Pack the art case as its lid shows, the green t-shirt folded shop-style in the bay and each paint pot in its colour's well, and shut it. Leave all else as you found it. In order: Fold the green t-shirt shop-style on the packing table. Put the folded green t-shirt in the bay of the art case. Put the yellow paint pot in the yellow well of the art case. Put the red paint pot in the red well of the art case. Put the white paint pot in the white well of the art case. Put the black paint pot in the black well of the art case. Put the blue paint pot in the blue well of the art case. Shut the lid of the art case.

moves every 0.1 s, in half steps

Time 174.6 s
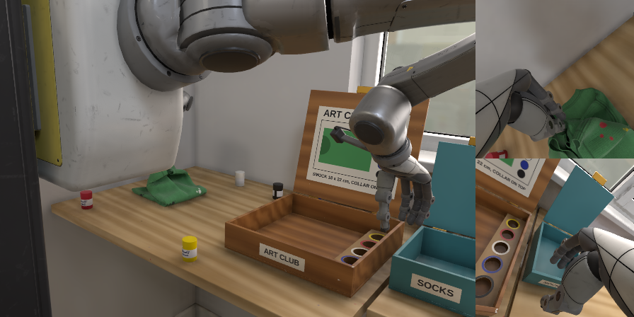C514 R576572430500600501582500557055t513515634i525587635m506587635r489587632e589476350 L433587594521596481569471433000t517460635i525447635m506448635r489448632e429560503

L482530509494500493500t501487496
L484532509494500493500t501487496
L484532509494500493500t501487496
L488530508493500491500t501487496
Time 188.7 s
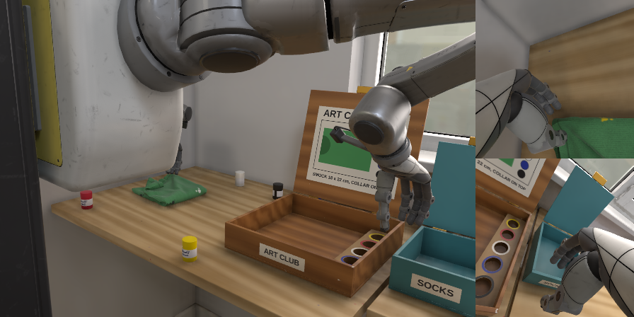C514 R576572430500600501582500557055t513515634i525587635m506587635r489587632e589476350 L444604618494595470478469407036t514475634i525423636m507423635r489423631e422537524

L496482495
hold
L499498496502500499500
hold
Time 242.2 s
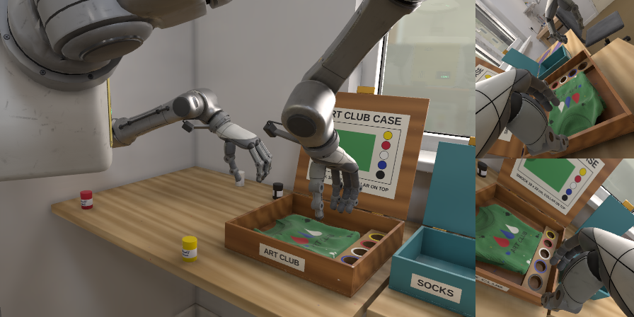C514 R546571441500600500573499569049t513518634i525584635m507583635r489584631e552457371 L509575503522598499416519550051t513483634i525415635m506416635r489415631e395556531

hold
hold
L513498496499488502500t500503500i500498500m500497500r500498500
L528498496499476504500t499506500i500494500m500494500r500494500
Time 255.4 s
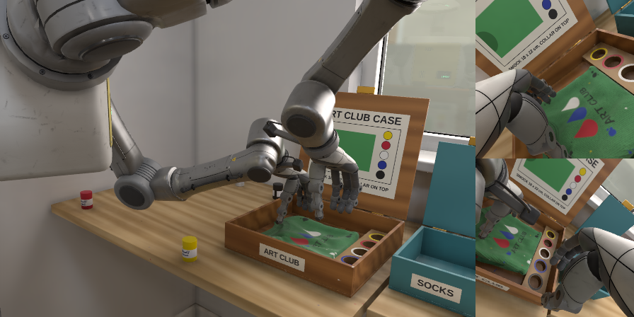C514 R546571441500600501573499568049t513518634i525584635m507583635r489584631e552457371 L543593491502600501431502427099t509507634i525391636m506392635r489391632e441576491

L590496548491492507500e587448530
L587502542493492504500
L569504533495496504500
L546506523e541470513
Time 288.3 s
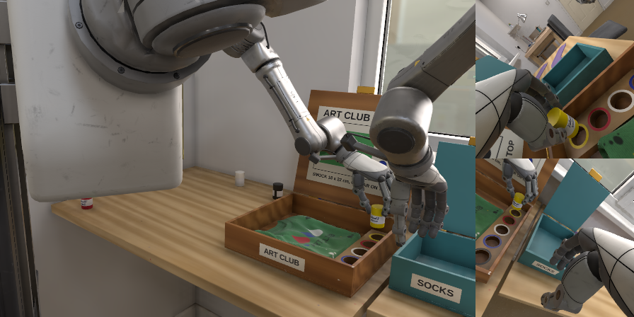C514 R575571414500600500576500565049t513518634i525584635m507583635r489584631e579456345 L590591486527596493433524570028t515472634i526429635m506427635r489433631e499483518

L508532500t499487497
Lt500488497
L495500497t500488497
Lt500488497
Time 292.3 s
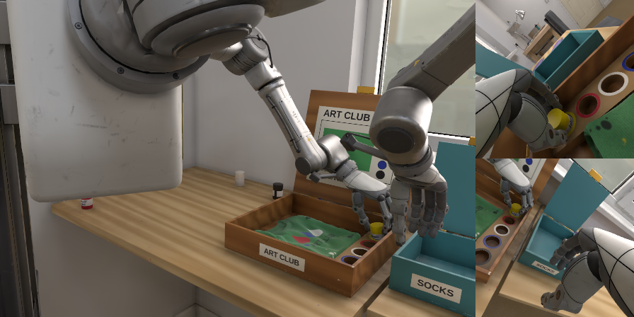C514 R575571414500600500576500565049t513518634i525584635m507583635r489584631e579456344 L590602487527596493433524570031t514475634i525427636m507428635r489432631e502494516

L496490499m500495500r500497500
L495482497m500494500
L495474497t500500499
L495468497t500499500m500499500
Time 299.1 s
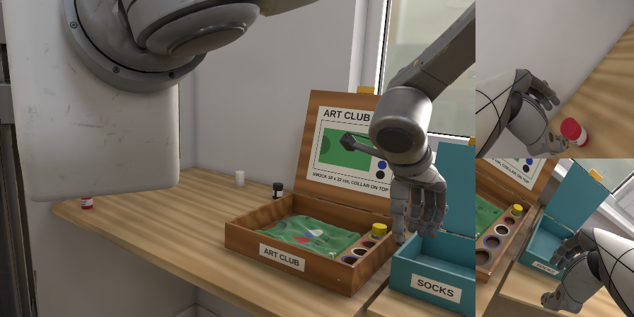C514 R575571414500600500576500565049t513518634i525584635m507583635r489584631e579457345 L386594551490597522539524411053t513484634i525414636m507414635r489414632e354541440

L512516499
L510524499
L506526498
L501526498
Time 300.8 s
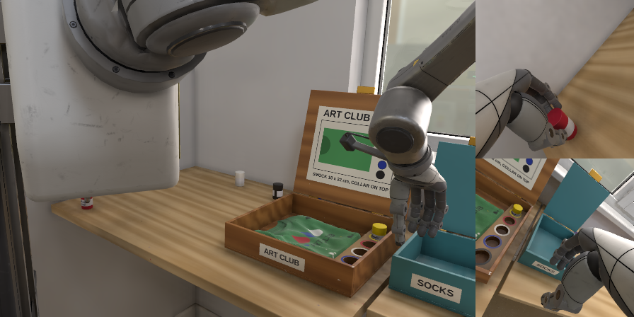C514 R575571414500600500576500565049t513518634i525584635m507583635r489584631e579457345 L387604551490597522539524411032t515474634i525426636m507425635r489425632e357547440

Lt500497499i499502499m500500499r500507500
Lt500493498i499504499m500502499
Lt500491498
Lt500490498i500505499m500504500
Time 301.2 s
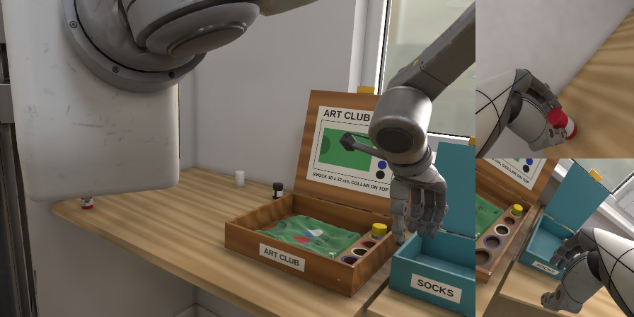C514 R575571414500600500576500565049t513518634i525584635m507583635r489584631e579457345 L387604551490597522539524411030t515472634i525427635m507425635r489430632e357547440

Lt500491498i500506498m500504499r500501500
Lt500491498i500507498m500505499
Lt500490498r500502500
L499492498t500489498i499506499
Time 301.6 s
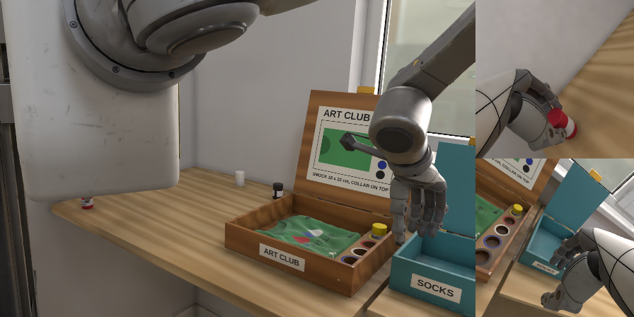C514 R575571414500600500576500565049t513518634i525584635m507583635r489584631e579457345 L387604551490597522539524411029t515472634i525428635m507426635r489432632e357547440

L499484498t500488497
L499476496t500488497
L503466497500502500500t500488497
L526446503500512500500t500488497i499507498e480474518
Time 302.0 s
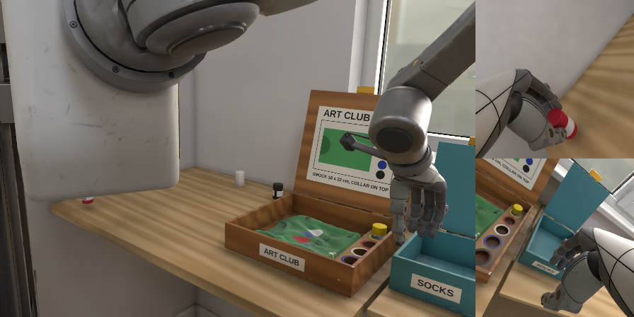C514 R575571414500600500576500565049t513518634i525584635m507583635r489584631e579457345 L389598551491597523538524411028t515472634i525427635m507426635r489433632e356545440

L552432508500522500500t500488497e476464532
L569440508500526500500t500488497m499505498e482468538
L574456506500528500500t500487497e488476539
L578470503500530500500t500487497e492482540
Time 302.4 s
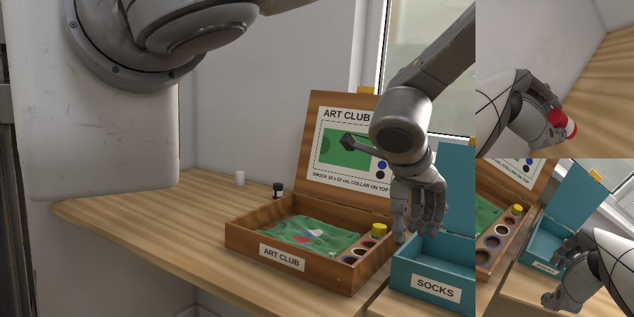C514 R575571414500600500576500565049t513518634i525584635m507583635r489584631e579457345 L404587553495597524519525405028t515472634i525428635m506427635r489433632e352538448

L582478502499532498500t500487497m500505499e497486540
L585480501499534498500t500487497e502488543
L589482498500534500500t500487497e505490548
L591482498502532499500t500487497e506492552
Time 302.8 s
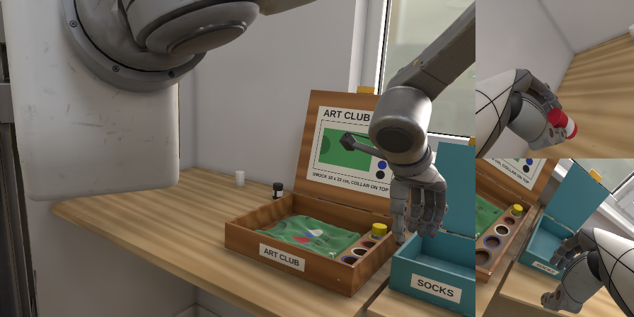C514 R575571414500600500576500565049t513518634i525584635m507583635r489584631e579456345 L424583553500597524495524403028t515472634i525428635m506427635r489433632e352536457

L593484497499532498500t500487497
L592486495499532498500t500487497
L592488493499534498500t500487497
L588490488499534498500t500487497e518490557
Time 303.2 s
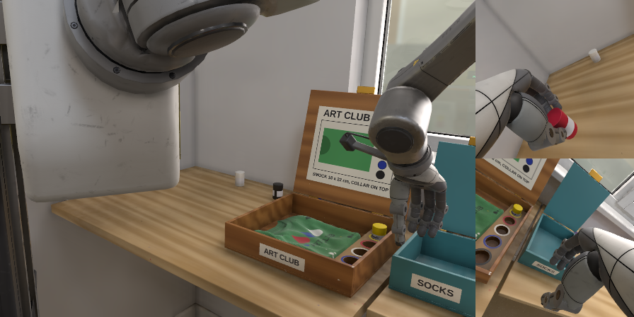C514 R575571414500600500576500565049t513518634i525584635m507583635r489584631e579457345 L445581552507597523472524407028t515472634i525428635m506427635r489433632e355535469

L585488485499534498500t499487497e518488557
L580492482499532498500t499487497e521490552
L578494480499532498500t499487497e522490550
L575494477499534498500t499487497e522488550
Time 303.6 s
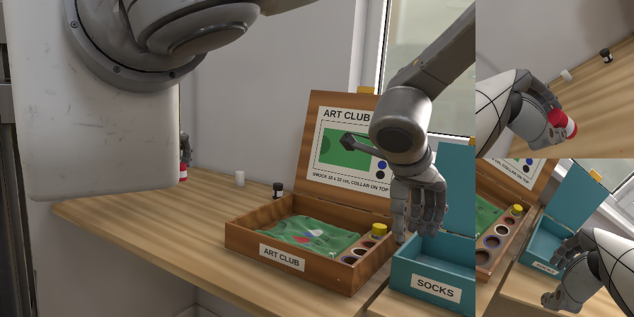C514 R575571414500600500576500565049t513518634i525584635m507583635r489584631e579456345 L464580548512597521450524417028t515472634i525428635m506427635r489433632e360533481

L574494475499534498500t499487497e523486552
L572494474499532498500t499487497e527486551
L569494472500532500500t499487497
L569496471499534498500t499487497
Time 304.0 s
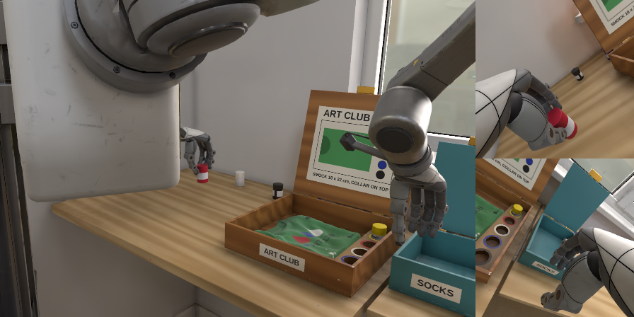C514 R575571414500600500576500565049t513518634i525584635m507583635r489584631e579456344 L480579542517597517431524432028t515472634i525428635m506427635r489433632e365530492

L568496469499534498500t499487497
L568496469499532498500t499487497
L568496469499532498500t498487497
L568496467499534498500t498487497
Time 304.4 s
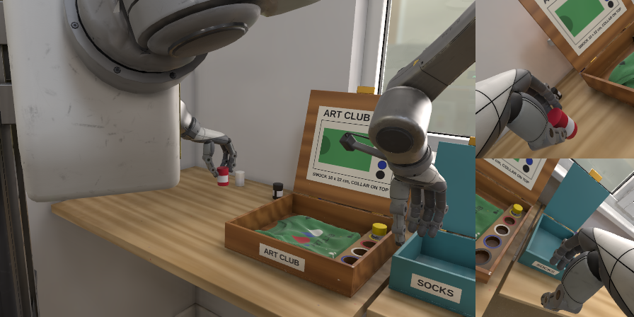C514 R575571414500600500576500565049t513518634i525584635m507583635r489584631e579456345 L495579534521597513416525451028t515472634i525428635m506427635r489433632e373527502

L569496466500534500500t498487497
L567496465500532500500t498487496
L566496463498532499500t498487496
L566496463498534499500t498487496
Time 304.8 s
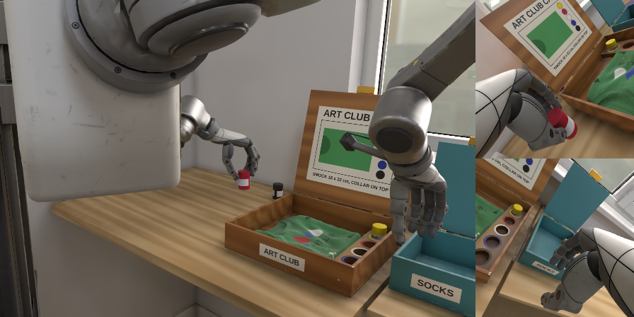C514 R575571414500600500576500565049t513518634i525584635m507583635r489584631e579456344 L510579526523597507407524473028t515472634i525428635m506427635r489433632e384523514

L568498460499534498500t498487497
L567498458499532498500t498487497
L569496456498532499500t498487497
L571494455498532501500t498487497
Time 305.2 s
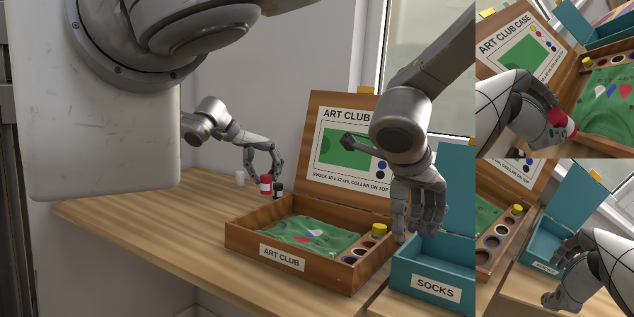C514 R575571414500600500576500565049t513518634i525584635m507583635r489584631e579456344 L525579516524597501403524497028t515472634i525428635m506427635r489433632e398520523

L573494455500532500500t498487497
L574496452499530498500t497487497
L575498450499530498500t497487497i500506499
L578498445498530499500t497487497m500505498
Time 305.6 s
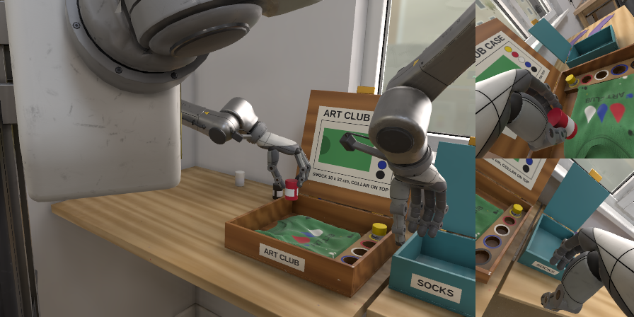C514 R575571414500600500576500565049t513518634i525584635m507583635r489584631e579456344 L541580506524597496405524519028t515472634i525428635m506427635r489433632e416518530

L581500440498530501500t497487497
L582502438500530500500t497487497
L582502438499530498500t497487496
L578502439499530498500t497487497
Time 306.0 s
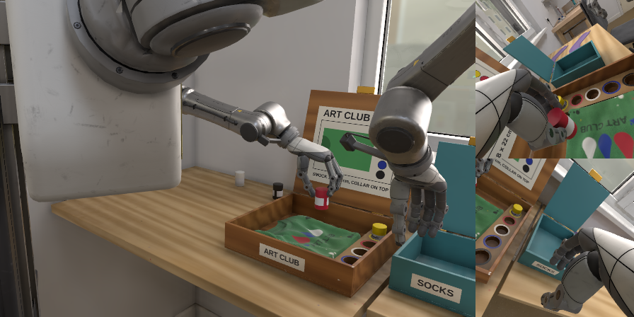C514 R575571414500600500576500565049t513518634i525584635m507583635r489584631e579456344 L558581493522597490411524540028t515471634i526428635m506427635r489433632e438518533

L575502440500528500500t497487497
L574504444500528500500t497487497
L575508448499528498500t497487496
L573518450499526498500t497488497
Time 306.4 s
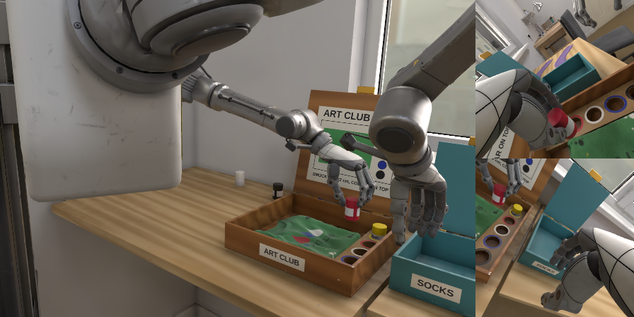C514 R575571414500600500576500565049t513518634i525584635m507583635r489584631e579456345 L574583481520597485422525557028t515471634i526428635m506427635r489433632e461515531

L568532454500520500500t497488497
L549540466500514500500t497488497
L526540480500508500500t497487496e546522473
L508534492t497487496e526518482
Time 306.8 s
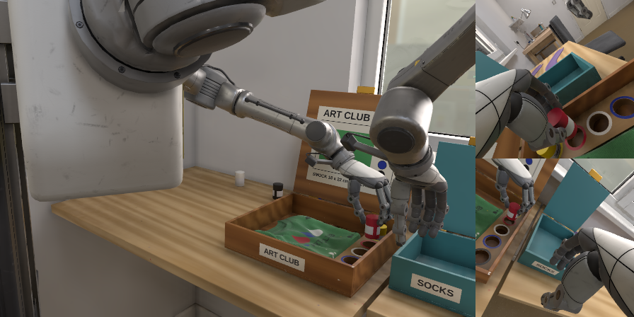C514 R576571414500600500576500565049t513518634i525584635m507583635r489584631e579456345 L583592475518597483428524565028t515471634i526428635m506427635r489433632e476518525

L503524495t496487496
L499516498502500499500t496487497
L498508499t496487497
L497504497t496487497
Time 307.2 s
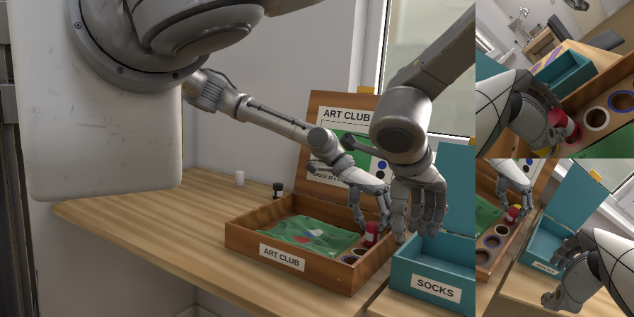C514 R575571414500600500576500565049t513518634i525584635m507583635r489584631e579456344 L583596475518597484428524565028t515471634i526428635m506427635r489433632e478521524

Lt496487497
Lt496487497
Lt496487496
Lt496487496
Lt496487496
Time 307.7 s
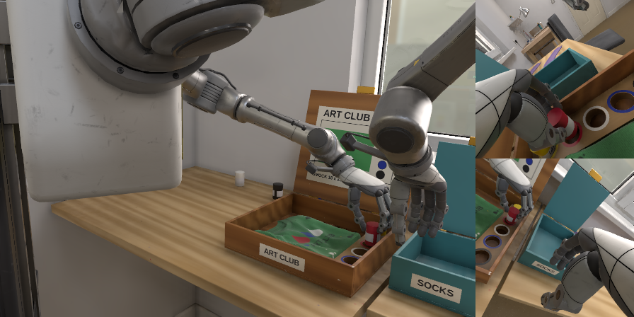C514 R575571414500600500576500565049t513518634i525584635m507583635r489584631e579456344 L583596475518597484428524565028t515471634i526428635m506427635r489433632e478521524

Lt496487497
L497496497t496487497
Lt496487497
Lt496487496
Lt496487496
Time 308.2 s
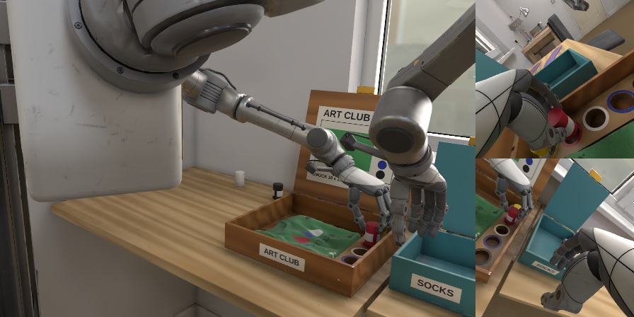C514 R575571414500600500576500565049t513518634i525584635m507583635r489584631e579456344 L583596475518597484428524565028t515471634i526428635m506427635r489433632e477521524

Lt496487496m501505498
L498496499t496487497
L496498501t496487497
L496498501t496487497
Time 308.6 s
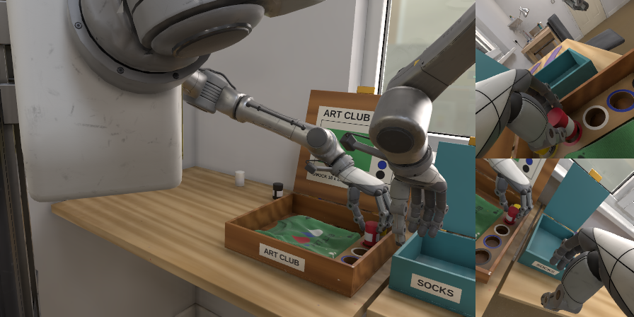C514 R575571414500600500576500565049t513518634i525584635m507583635r489584631e579456344 L583596476518597484428524565028t515472634i526428635m507427635r489433632e477521524

L496500499t496487497
L498502499t496487497
L499506496t496487497
L499510496t496487497
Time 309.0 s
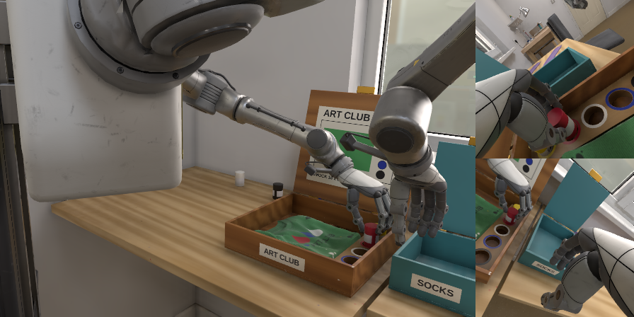C514 R575571414500600500576500565049t513518634i525584635m507583635r489584631e579456344 L583598476518597484428524565028t515472634i526428635m507427635r489433632e477521524

L498512499t496487497
L498510499t496487497
L499510498t496487496
L499510496t496487497
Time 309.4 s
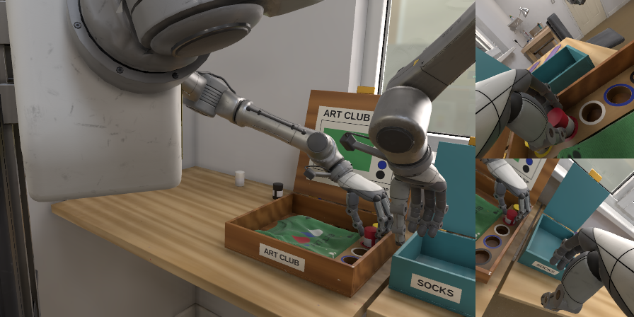C514 R575571414500600500576499565049t513518634i525584635m507583635r489584631e579456344 L583600476519597483428525565028t515472634i526428635m508427634r489433632e477523523

L497512497t496487496
L497514497t496487496
Lt496487496m499505499
Lt496487497
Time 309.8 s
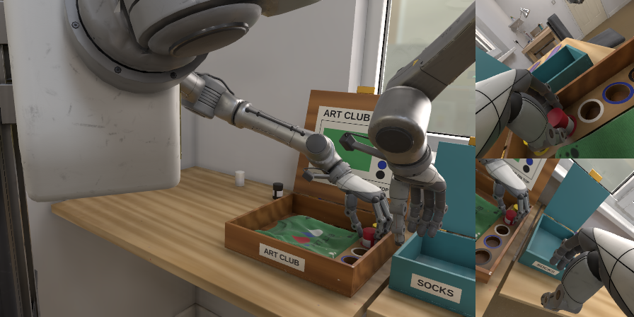C514 R575571414500600500576500565049t513518634i525584635m507583635r489584631e579456345 L582601476519597483428525565027t515472634i526429635m507428634r489433632e477524523

Lt496486497
Lt496486497i499505499
Lt498493498i499502499m500501499
L499498498t500500499i500499500m500499500
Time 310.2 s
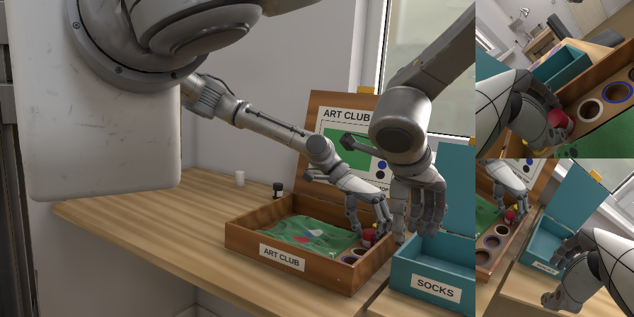C514 R575571414500600500576500565049t513518634i525584635m507583635r489584631e579456345 L582601476519597483428525565028t515473634i525429635m507429634r489433632e477524522

L498498499r500499500
L498496499t500500499i500499500m500498500
Lt500499500i500499500r500498500
L498494499t500501500i500498500m500497500r500498500
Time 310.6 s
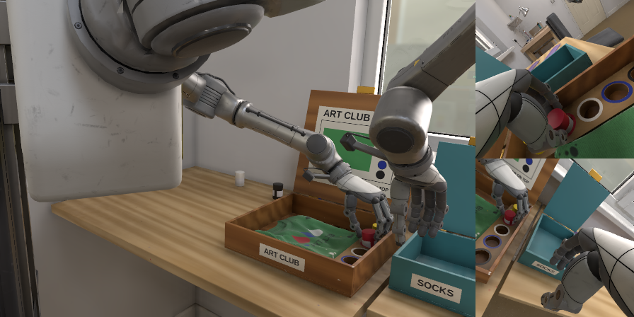C514 R575571414500600500576500565049t513518634i525584635m507583635r489584631e579456344 L582601476518597484428524565031t514475634i525427635m507428634r489431632e477524523

L497488497t500502500i500497500m500495500r500497500
L497482497m500495501
L498476499t500501500
L498470501m500500501r500499500
